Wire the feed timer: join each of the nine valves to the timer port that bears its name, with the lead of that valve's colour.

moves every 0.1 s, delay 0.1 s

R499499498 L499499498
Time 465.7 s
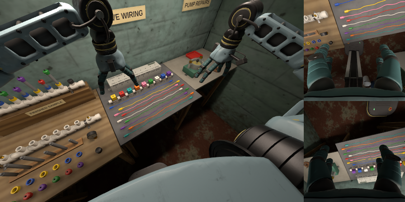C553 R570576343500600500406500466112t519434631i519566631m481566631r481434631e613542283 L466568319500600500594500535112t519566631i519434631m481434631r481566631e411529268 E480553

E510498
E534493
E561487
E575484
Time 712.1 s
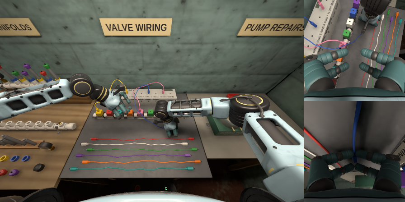C549 R534646314542590494515500599002t518492608i519510608m481507610r481493609e578567294 L471599321557581516527500404023t519520609i519481609m481481609r481519609e381549264 E500549

Rm500495500r500505500
Rm500494499r500506499
Rt500499502i500501502m500498499r500503499
Rt500506497i500491495m500488490r500512489
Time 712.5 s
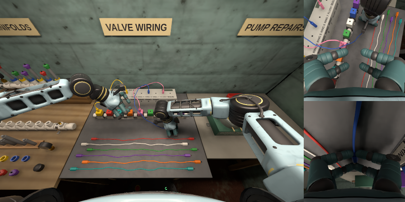C549 R534646314543590494515500599003t518491607i519510607m481506611r481494611e578567294 L471599321557581516527500404023t519520609i519481609m481481609r481519609e381549264 E500549

Rt500512490i500482484m500480478r500521477
Rt500516485i500477476m500475468r500525467
Rt500513488i500480479m500477472r500523471
Ri500480480r500523472
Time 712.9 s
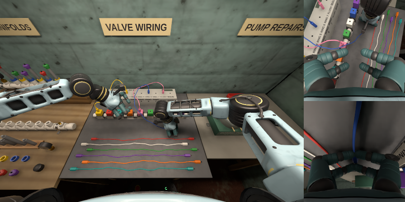C549 R534646314543590494515500599000t518493605i519508606m481504609r481495609e577567294 L471599321557581516527500404023t519520609i519481609m481481609r481519609e381549264 E500549

Ri500480479r500523471
Ri500479479m500477472r500524471
Rt500513488i500479478m500477471r500524470
hold
Lt500505500i500495500m500494500r500506500
R501499499 L502499500500500498500t500508503i500492503m500492503r500509503
R501495499 L504498500501501497500
R501486499 L506497500501501494500i500495502
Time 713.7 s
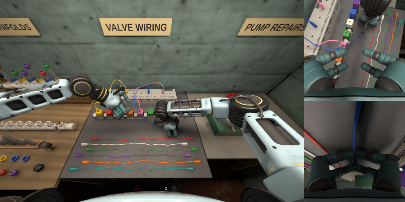C549 R534646314543590494515500599000t518493606i519508606m481504609r481495609e577567294 L471599321558580516526500404035t519526611i519475611m481475611r481526611e381549263 E500549

R501475499500500501500t500513489i500480479m500478473r500523472e504486502 L508496500502501492500r500502501
R500464499t500511491i500483483m500480478r500521477 L510494500503500489500m500499500
R499457500500500503500t500510493i500484486m500481481r500519480 L512493500503500487500
R498456501500499507500t500511491i500482483m500479478r500521477 L514492500504501485500
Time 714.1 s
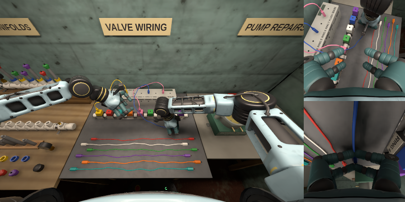C549 R534636314542591494515500599000t518493606i519508607m481504609r481495609e580562294 L474597321566573517526500403039t519527612i519473612m481473612r481527612e380550262 E500549

R498459502500498512500t500513489i500480480m500478474r500523473 L515493500504501484500
R497466503500497517500t500514487i500479477m500476471r500524470 L516493501504501484500
R496472504500496521500i500479476 L516492501504501484500
R495476504499496523500 L516492501504501484500
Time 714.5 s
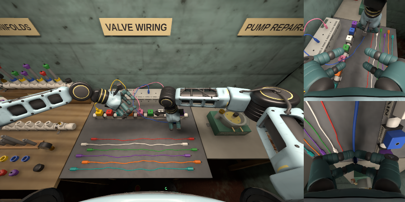C549 R532625315526596495512502599000t518494606i519508607m481504609r481495609e588557291 L479594322578559519524499403039t519527612i519472612m481473612r481527612e379553261 E500549

R495477504499496525500 L515492501504501484500
R495477505499496525500 L515493501504501483500
R495477505500496525500e529498480 L515493501504501483500
R494478505500496525500t500513488i500480478m500477473r500524472e527497480 L515493501504500483500
